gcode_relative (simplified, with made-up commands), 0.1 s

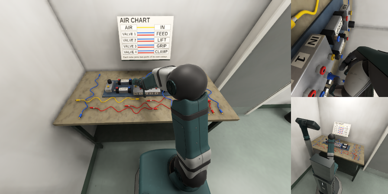R 654 214 932, 71 -29 -64, 39 92 0, 11, tips 18 29 106, 18 66 108, 6 44 76. Base. Head 0 49. Camera 19 173 1473, 66 0 -75, -1 -100 0

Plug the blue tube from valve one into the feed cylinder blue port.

G91 G1 X-11.6 Y2.3 Z9.8 A0.0 B0.9 C0.2 S10.4
